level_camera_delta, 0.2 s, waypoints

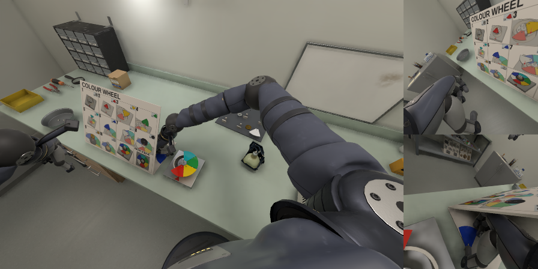R -188 603 370, 7 100 1, -99 7 -11, 31, tips 15 15 107, 16 79 107, 6 44 74, -10 41 66, -21 39 59. L -428 425 246, 0 100 0, 69 0 -72, 30, tips 16 -16 107, 16 -78 107, 6 -43 74, -10 -40 66, -21 -39 60. Head -24 50. Camera 604, 0 77 64, 100 0 0

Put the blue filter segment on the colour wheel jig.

R502503500499500507499t500500501i501500500m499500501r500500499l500500500 L500500500500500500501t500500500i500500500m500500500r500500500l500501499
